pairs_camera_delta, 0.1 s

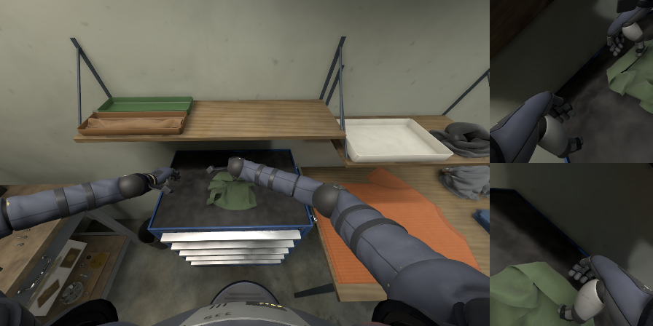R -53 51 804, -1 60 80, -11 -80 59, 56, tips 15 11 124, 21 82 126, 4 83 125, -12 83 122, -28 85 110. L -307 94 708, 3 55 84, -19 82 -53, 38, tips 15 -21 124, 21 -73 125, 4 -73 125, -13 -73 121, -28 -75 109. Base. Head 0 49. Camera 1645, 0 -66 -75

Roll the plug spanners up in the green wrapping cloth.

R: position x=+17 y=-5 z=-24 rotation rx=+0.9 ry=-1.3 rz=-0.8 grip=+1 thumb thumb_x=+0 thumb_y=-1 thumb_z=+0 index index_x=+0 index_y=+0 index_z=+0 middle middle_x=+0 middle_y=+0 middle_z=+0 ring ring_x=+0 ring_y=+0 ring_z=+0 little little_x=+1 little_y=+0 little_z=+0 | L: position x=+0 y=+0 z=+0 thumb thumb_x=+0 thumb_y=+1 thumb_z=+0 index index_x=+0 index_y=+0 index_z=+0 middle middle_x=+0 middle_y=+0 middle_z=+0 little little_x=+0 little_y=+0 little_z=+0 | base forward=+0 left=+0 turn_left=+0.0 | head pan=+0.0 tilt=-0.1
